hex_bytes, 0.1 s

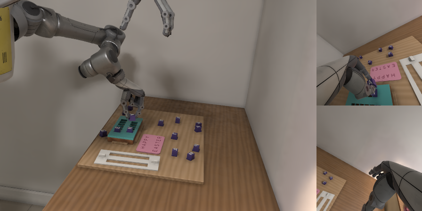R -24 110 931, 0 100 0, 96 0 -27, 104, tips 9 -10 133, 25 112 135, 7 113 135, -11 113 131. L -58 469 1209, 0 100 0, -95 0 -30, 6, tips 16 -34 134, 17 -65 135, 7 -48 68, -11 -46 60. Base. Camera 1431, 3 33 94, 100 -9 0

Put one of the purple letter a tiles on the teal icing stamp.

80080080080080080000080080080080080080080080080080080080079885E8108098028C8FFF800800800800800800800800800800800800800800800
